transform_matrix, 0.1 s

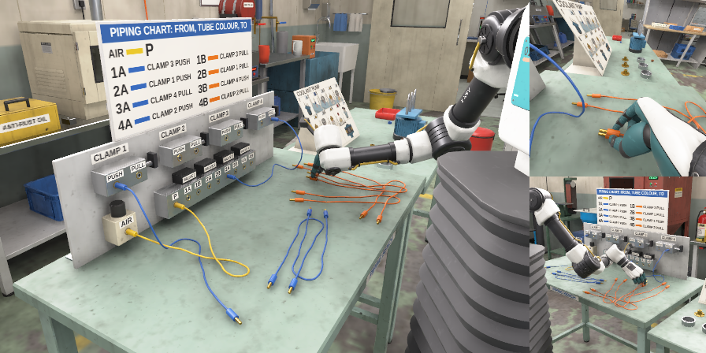R 318 -604 26, 36 -35 -87, -70 -71 -1, 0, tips 15 36 124, 16 58 125, 7 44 64, -10 41 57, -21 40 52. Base. Camera 486 638 528, 0 -92 -38, -100 0 1
matrix: 0.617 -0.699 0.360 0.318 -0.608 -0.715 -0.346 -0.604 0.499 -0.006 -0.866 0.026; gripper: 0.000; thumb: 0.015 0.036 0.124; index: 0.016 0.058 0.125; middle: 0.007 0.044 0.064; ring: -0.010 0.041 0.057; little: -0.021 0.040 0.052
base: 0.000 0.000 0.000

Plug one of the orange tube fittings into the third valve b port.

matrix: 0.617 -0.699 0.360 0.319 -0.608 -0.715 -0.346 -0.604 0.499 -0.005 -0.867 0.032; thumb: 0.016 0.046 0.121; index: 0.018 0.047 0.122; middle: 0.007 0.045 0.063; little: -0.021 0.041 0.052
